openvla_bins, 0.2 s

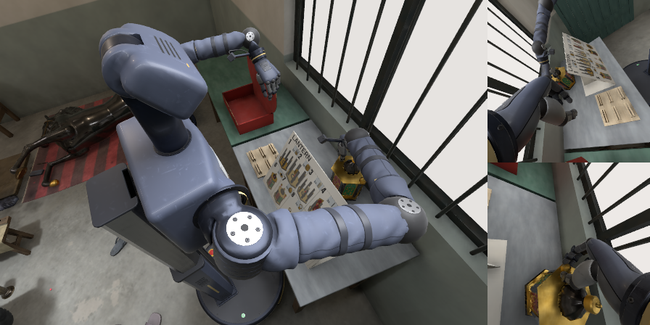R 398 -27 935, 16 65 75, 26 -76 60, 15, tips 16 31 124, 24 61 125, 6 63 125, -10 40 66, -21 39 59. L 98 -274 951, 17 63 75, -50 -60 62, 7, tips 16 -31 125, 16 -62 126, 7 -44 74, -10 -40 66, -21 -39 59. Base. Camera 1733, -14 -59 -79

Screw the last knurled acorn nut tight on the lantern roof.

129 128 128 127 120 118 1 128 132 127 127 125 127 128 125 127 128 128 127 128 128 127 128 128 128 128 128 128 17 128 128 128 128 128 128 128 128 128 128 128 128 128 128 128 128 128 128
